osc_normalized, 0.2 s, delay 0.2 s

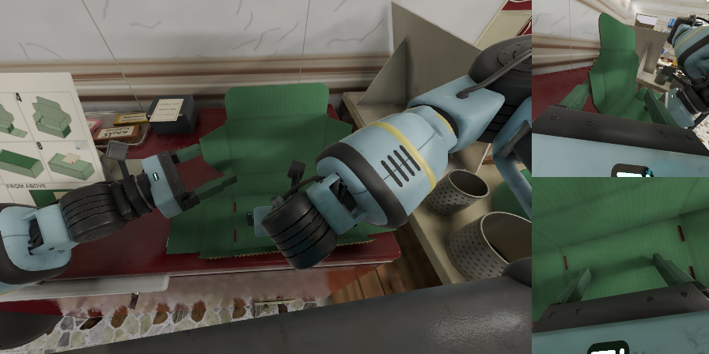R 410 -72 18, 53 -3 -85, -6 -100 0, 110. L 475 43 140, 41 -91 -1, -91 -41 1, 90. Base. Head -8 52. Camera 205 -10 425, 61 -9 -79, -14 -99 0

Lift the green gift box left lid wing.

[0.000, 0.000, 0.000, 0.000, 0.000, 0.000, -1.00, 0.002, 0.046, -0.019, 0.000, 0.000, 0.000, -0.72, 0.000, 0.000, 0.000, 0.000, 0.000]
